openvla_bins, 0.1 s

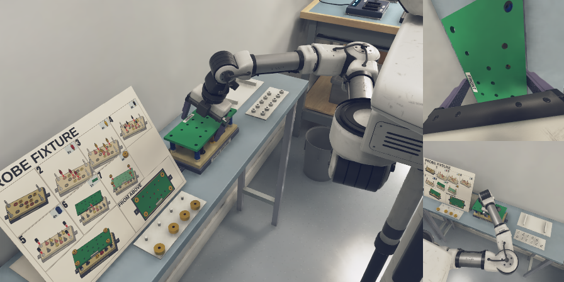R -31 -45 1089, -28 64 71, 81 56 -18, 110. Base. Camera 710, -1 -79 -61

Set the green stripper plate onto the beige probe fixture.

128 128 128 128 128 128 162 128 128 128
